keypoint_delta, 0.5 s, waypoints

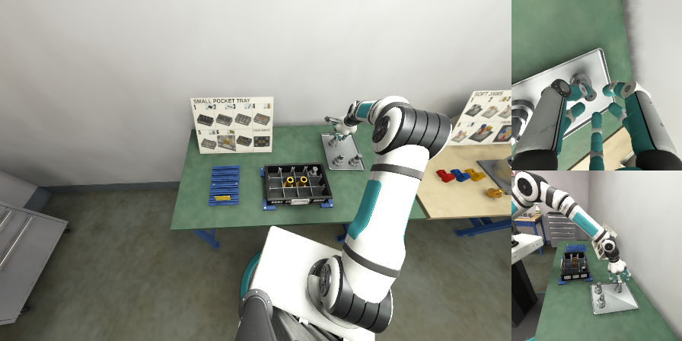R 466 689 685, 15 90 42, 94 -26 22, 40, tips 0 -28 146, 27 -8 147, 17 23 147, -16 22 147, -27 -9 147. Base. Camera 799, 0 85 53, 100 0 0

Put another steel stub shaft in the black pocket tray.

R499536500498501499506498501t500500500i500500500m500500500r500500500l501500499
